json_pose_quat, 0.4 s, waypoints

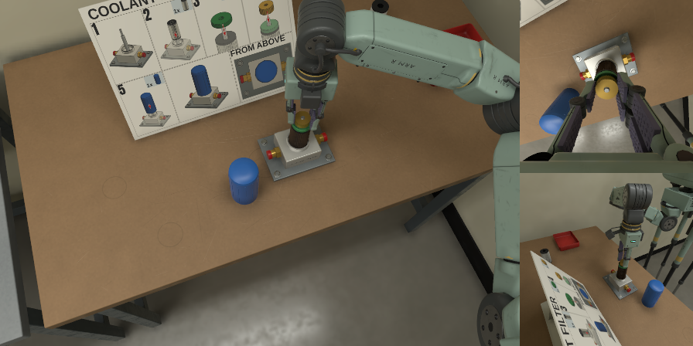R 670 272 159, 0 0 -100, -18 -98 0, 30. Base. Camera 260 433 883, 38 -7 -92, -16 -99 1
{"arm": {"position": [0.670, 0.272, 0.159], "rotation": [0.000, 0.996, -0.093, -0.002], "gripper": 0.030}, "base": [0.000, 0.000, 0.000]}

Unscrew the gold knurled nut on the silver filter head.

{"arm": {"rotation": [0.001, 0.917, 0.398, -0.001], "gripper": 0.000}}
